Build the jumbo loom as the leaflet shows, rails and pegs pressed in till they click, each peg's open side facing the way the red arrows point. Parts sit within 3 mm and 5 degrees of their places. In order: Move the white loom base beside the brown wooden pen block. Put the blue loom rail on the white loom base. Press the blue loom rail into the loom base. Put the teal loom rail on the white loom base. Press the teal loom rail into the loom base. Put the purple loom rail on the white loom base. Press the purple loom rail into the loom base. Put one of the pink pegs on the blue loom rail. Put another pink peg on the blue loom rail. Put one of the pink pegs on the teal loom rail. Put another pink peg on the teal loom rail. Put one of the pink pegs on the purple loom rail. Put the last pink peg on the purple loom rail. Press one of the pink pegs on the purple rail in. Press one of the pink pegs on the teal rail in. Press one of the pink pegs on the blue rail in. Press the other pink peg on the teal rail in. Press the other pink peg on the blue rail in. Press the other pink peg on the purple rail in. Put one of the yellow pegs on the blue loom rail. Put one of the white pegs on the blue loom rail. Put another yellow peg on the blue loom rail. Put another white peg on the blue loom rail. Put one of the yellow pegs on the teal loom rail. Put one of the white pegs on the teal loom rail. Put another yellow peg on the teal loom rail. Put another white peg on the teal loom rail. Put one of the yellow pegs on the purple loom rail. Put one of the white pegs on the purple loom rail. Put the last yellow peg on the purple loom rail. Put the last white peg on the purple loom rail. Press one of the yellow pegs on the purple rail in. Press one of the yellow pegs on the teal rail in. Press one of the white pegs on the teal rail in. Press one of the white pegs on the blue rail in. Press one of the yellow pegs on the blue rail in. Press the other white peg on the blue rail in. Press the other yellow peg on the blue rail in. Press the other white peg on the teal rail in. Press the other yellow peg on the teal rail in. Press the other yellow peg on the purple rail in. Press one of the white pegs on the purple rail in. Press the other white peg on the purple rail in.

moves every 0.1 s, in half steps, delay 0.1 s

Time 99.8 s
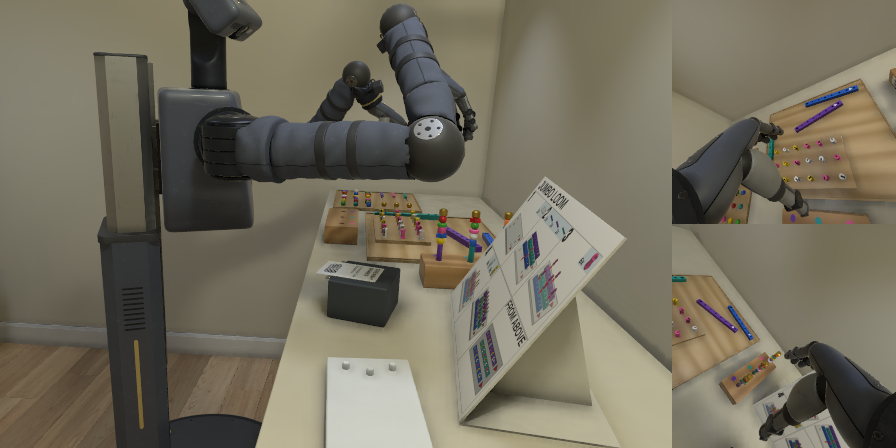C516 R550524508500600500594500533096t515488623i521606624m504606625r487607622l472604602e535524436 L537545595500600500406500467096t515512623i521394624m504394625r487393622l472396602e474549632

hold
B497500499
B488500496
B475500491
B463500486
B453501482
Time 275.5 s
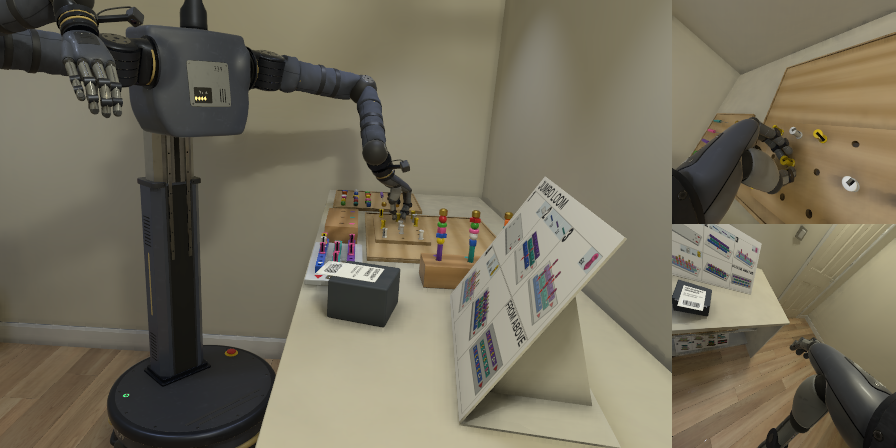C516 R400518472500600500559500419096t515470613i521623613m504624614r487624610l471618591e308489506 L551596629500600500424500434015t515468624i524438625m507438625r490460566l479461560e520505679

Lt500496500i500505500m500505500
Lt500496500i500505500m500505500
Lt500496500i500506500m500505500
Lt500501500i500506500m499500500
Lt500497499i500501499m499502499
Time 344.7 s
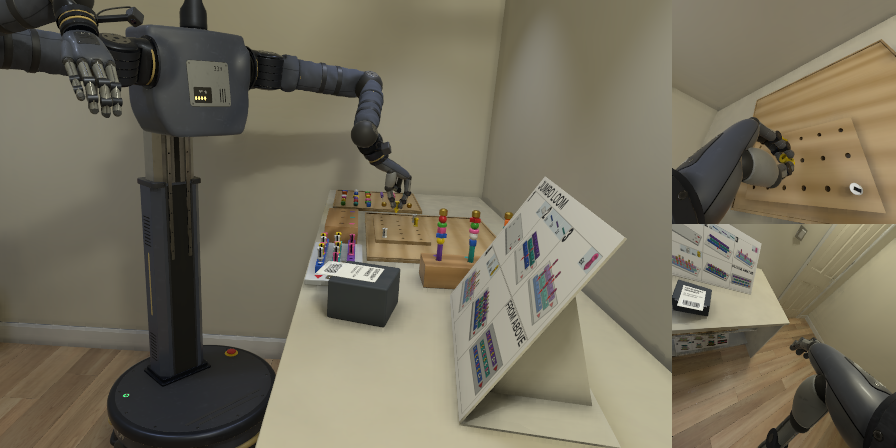C516 R400518472500600500559500419096t515470613i521623613m504624614r487624610l471618591e308488506 L544582602501600500406500466002t515461624i524444626m506443625r490459557l478459552e525502668

L440500402500522500500e513508405
L442498401500522500500e508508408
L443496400498524501500e501510409
L442496404498524501500e495512411
L441498407500522500500e490512412
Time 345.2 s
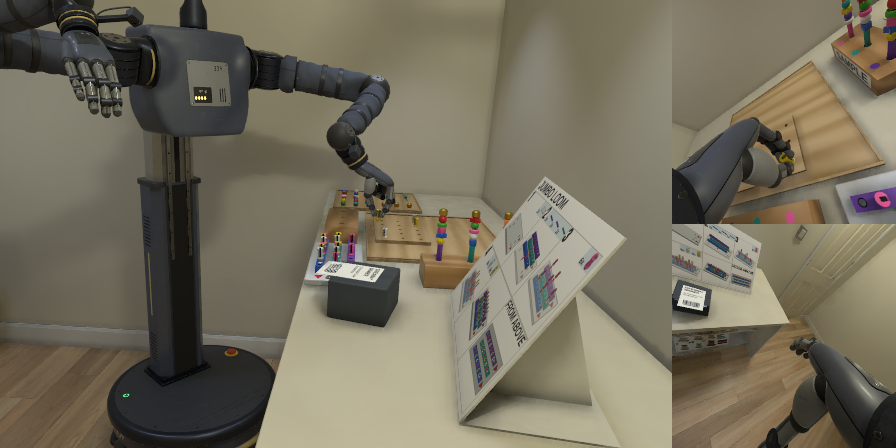C516 R400518472500600500559500419096t515470613i521623613m504624614r487624610l471618591e308488506 L530582578501600500401501485002t515461624i524444626m506443625r490458556l478458551e528505643

L441500409500522500500e485510411
L446504413499522498500e481512419
L456516426499522498500e480514435
L466528446498520501500e482518453
L483534471498514501500e488516474
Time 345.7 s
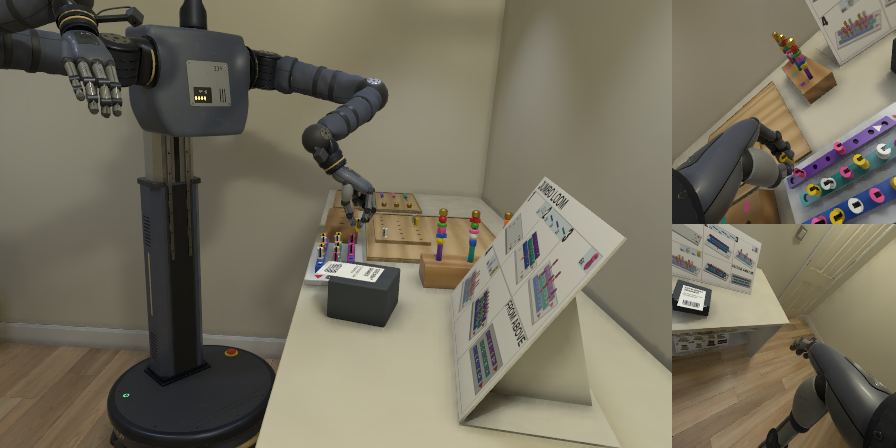C516 R400518471500600500559500419096t515470613i521623613m504624614r487624610l471618591e308488506 L514583552501600500400501508002t515461624i524444626m506443625r490458556l478458551e524509621

L496534491500510500500
L503522500
hold
hold
hold
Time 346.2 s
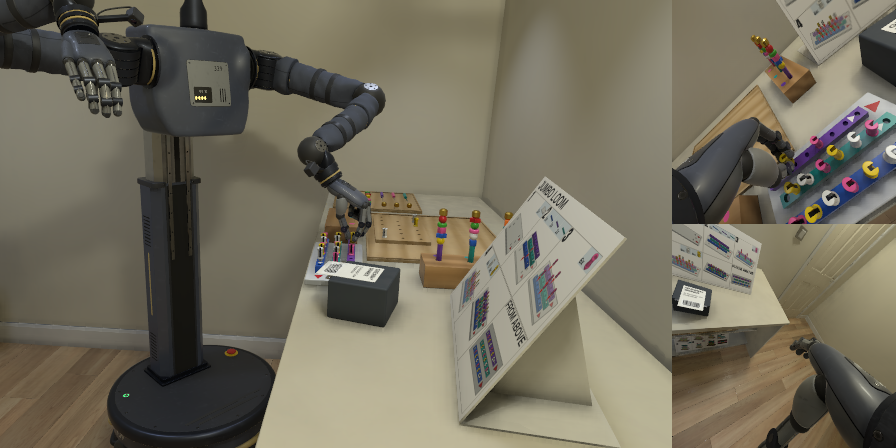C516 R400518472500600500559500419096t515470613i521623613m504624614r487624610l471618591e308488506 L512590548501600500401501516002t515461624i524444626m506443625r490458556l478458551e522512618

L496502501495502494500
L493506500491502489500
L494510502494502492500
L497508502498500497500
hold
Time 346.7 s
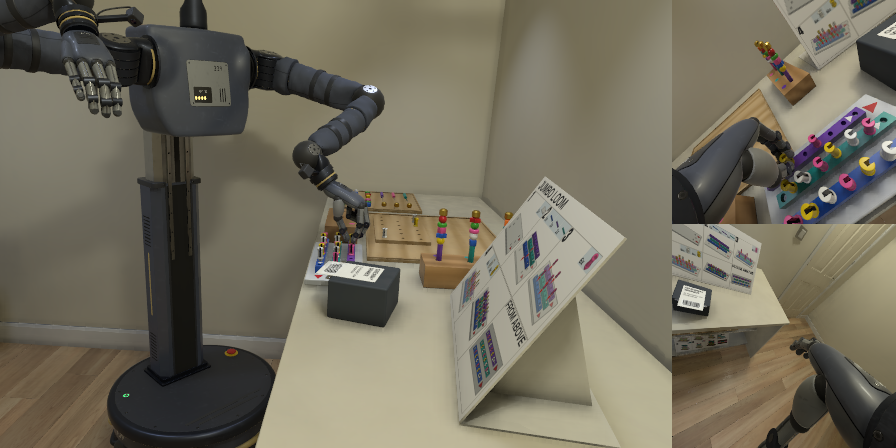C516 R400518472500600500559500419096t515470613i521623613m504624614r487624610l471618591e308488506 L511591548506600496402507517002t515461624i524444625m506443625r490458556l478458551e522513617

L500502500
hold
hold
L498502501500502500500t500494498i499505498r500499500
L498504501500504500500
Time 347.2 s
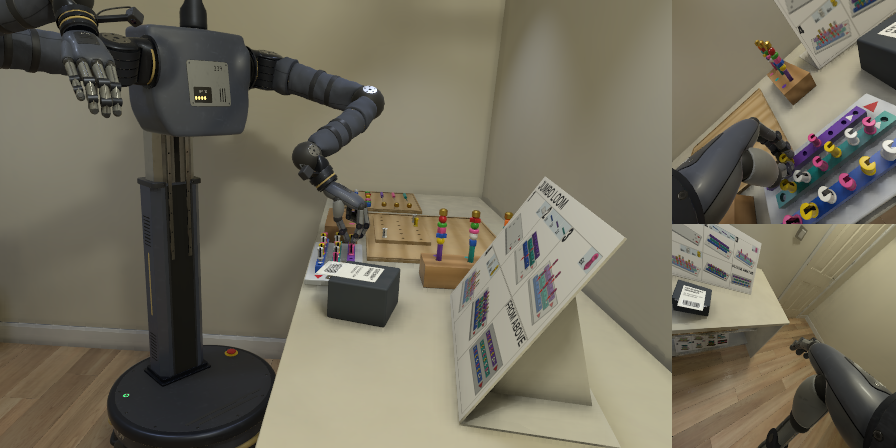C516 R400518472500600500559500419096t515470613i521623613m504624614r487624610l471618591e308488506 L511592548506600496402507516002t515461624i524444625m505443625r490458556l478458551e521514617

L500502500500504500500
L500500500t500495499i499503499m501503499
Lt500498500i500501500m500501500
Lt500501500i500499500m500499500
Lt500502500i500498500m499498500
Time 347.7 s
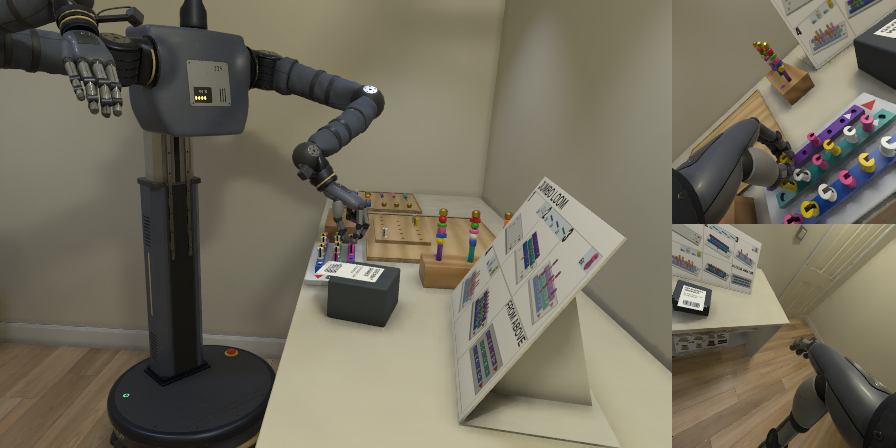C516 R400518472500600500559500419096t515470613i521623613m504624614r487624610l471618591e308488506 L511592548507600496402507519003t515462625i524444625m506443625r490457556l478458551e522514618

L500500500t500503500i500496500m500496500
hold
hold
Lt500502500i500499500m500501500r500501501l500501501
Lt500503500i500497500m500499500r500501502
